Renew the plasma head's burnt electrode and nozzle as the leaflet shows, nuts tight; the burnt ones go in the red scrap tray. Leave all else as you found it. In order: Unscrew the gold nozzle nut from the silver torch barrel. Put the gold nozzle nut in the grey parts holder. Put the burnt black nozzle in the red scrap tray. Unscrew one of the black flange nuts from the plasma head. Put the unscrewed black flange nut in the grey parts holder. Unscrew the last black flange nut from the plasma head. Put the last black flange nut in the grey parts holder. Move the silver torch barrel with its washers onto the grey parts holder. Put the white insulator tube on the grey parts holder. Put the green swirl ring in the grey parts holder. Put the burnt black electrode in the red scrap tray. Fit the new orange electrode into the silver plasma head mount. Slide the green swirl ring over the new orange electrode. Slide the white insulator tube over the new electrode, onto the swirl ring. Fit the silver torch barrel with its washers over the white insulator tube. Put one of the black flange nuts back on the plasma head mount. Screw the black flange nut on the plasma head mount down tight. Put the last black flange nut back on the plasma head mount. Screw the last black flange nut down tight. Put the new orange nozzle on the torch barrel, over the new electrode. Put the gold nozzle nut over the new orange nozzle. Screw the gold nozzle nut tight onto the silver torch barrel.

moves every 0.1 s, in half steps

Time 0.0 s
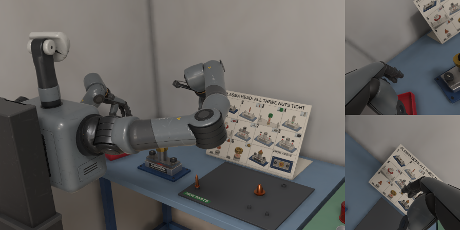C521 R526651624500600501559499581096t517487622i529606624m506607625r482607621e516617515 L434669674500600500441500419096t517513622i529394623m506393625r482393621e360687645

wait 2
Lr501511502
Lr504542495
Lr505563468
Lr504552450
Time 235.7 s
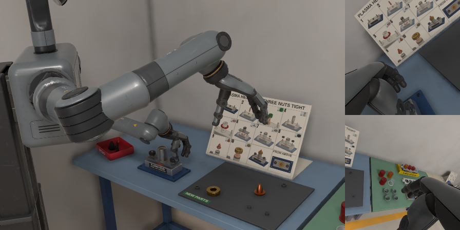C521 R536607509501600501599499516096t517487622i529606623m506607625r482607621e453573439 L496701647500600501435501424039t522479623i526424624m506424625r487460567e394641658

L469502508t496508501
L473500521t494505500
L480500528t494501499e482482516
R500500504 L490502535t494497499e490482517
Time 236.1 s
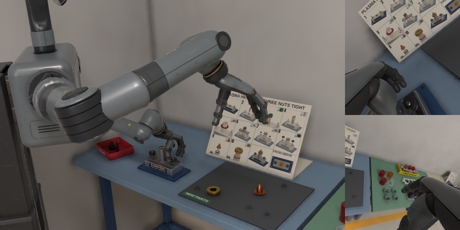C521 R536607509501600501599499516096t517487622i529606623m506607625r482607621e453573439 L490701649500600501435501424050t518490624i526424624m506424625r487460567e389638660

R500500502 L499502536t496494499
L512502530t497492500
L526500519t500492500
L534498504t502496500
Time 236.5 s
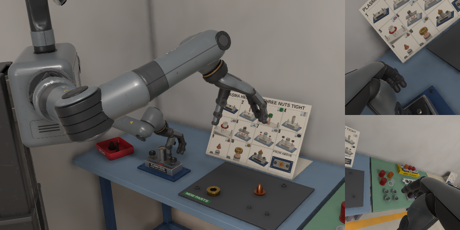C521 R536607510501600500599499516096t517487622i529606623m506607625r482607621e453573439 L493701656500600501435501424044t513484623i526424624m506424625r487460567e390637662

L535500490t503497500
L529500475t504499500
L520500466
R500500498 L504500464t503503501
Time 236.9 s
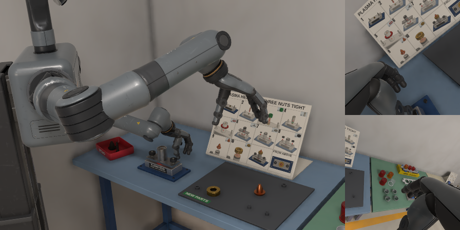C521 R536607510501600500599499516096t517487622i529606623m506607625r482607621e453573439 L499701652500600501435501424039t517479623i526424624m506424625r487460567e396640659

L488500466t502504501
L477500475t500502500e488500499
L470502484500498500500t498503500
L468500500500494500500t498501500
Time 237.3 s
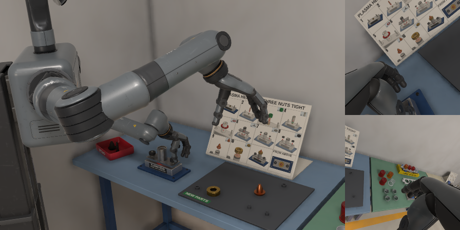C521 R536607509501600500599499516096t517487622i529606623m506607625r482607621e453573439 L495701646500600501435501424041t519481624i526424624m506424625r487460567e394641658

L464500512500492500500
L469500524500492500500t496501500
L478500533500490500500
L491500539500490500500t497497499
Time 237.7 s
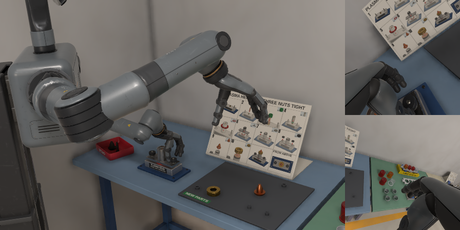C521 R536607509501600501599499516096t517487622i529606623m506607625r482607621e453573439 L490700649501600501440501420047t517487624i526424624m506424625r487460566e389640659

L495506538500490502500t498495499
L492506513500490500500t500493499
L486506484500488500500t501495500r500500502
L493508459498490500500e508518481
